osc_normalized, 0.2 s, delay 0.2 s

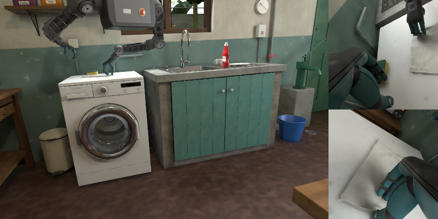R 412 23 866, 2 3 -100, 63 78 4, 27, tips 14 13 124, 21 56 125, 4 55 125, -12 56 122. L 624 253 1012, 0 0 -100, 1 100 0, 34, tips 15 -23 124, 21 -71 125, 4 -72 126, -13 -72 122. Base. Camera -1284 661 1023, 78 -56 -28, -59 -80 -5

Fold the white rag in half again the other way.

[-0.002, 0.002, 0.000, -0.015, 0.018, 0.001, 0.53, 0.000, 0.000, 0.000, 0.000, 0.000, 0.000, 0.000, 0.000, 0.000, 0.000, 0.000, 0.000, 0.000, 0.000, 0.000, 0.000, 0.000, 0.000, 0.29, 0.000, 0.000, 0.000, 0.000, 0.000, 0.000, 0.000, 0.000, 0.000, 0.000, 0.000, 0.000, 0.000, 0.000, 0.000]
